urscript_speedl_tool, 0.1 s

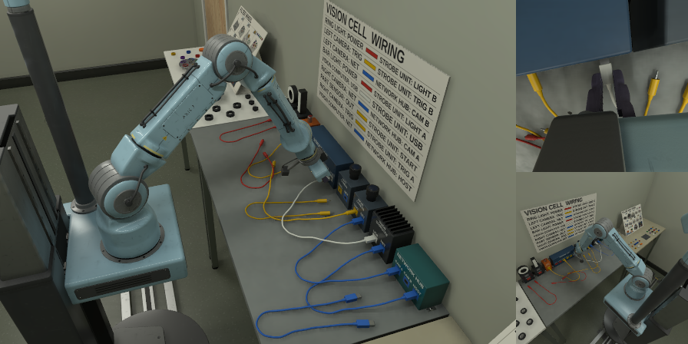R 193 819 1058, 48 87 15, 29 1 -96, 15. Base. Camera 863, -1 61 80, 100 1 0

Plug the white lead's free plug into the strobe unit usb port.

speedl(in_tool([0.017, 0.001, 0.009, 0.00, 0.00, 0.00]), a=5)
rq_move(255)
set_base([0.000, 0.000, 0.00])
